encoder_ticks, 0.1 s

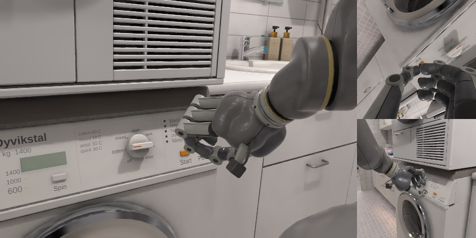R joints 22 44 39 131 -3 -35 -65, 604 240 793, 60 51 -61, -12 82 57, 0, tips 0 -1 177, 30 14 132, 0 14 133, -30 14 132. Torso joints 655. Camera 8 198 1002, 95 16 -25, 18 -98 5
2295,2547,2495,3534,2014,1646,1313,0,0,-1,177,30,14,132,0,14,133,-30,14,132,655

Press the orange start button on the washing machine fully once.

2337,2433,2531,3567,2014,1815,1288,0,0,0,176,30,15,132,0,14,133,-30,15,132,654
